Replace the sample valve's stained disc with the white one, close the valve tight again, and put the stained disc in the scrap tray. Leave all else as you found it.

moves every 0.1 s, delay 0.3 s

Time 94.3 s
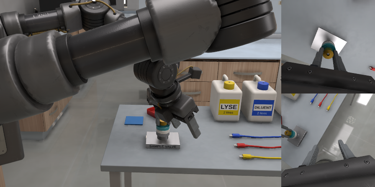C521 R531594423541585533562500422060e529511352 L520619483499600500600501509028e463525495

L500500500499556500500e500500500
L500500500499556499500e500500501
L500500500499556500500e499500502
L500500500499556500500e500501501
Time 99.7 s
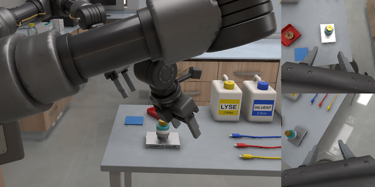C521 R531594423541585533562500422060e529511352 L491594491547586483466500406060e417518546

hold
hold
hold
hold
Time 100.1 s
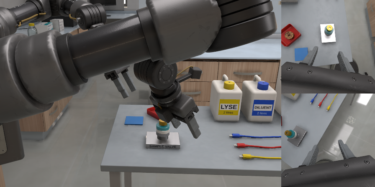C521 R531594423541585533562500422060e529511352 L491594491547586483466500406060e417518546

done
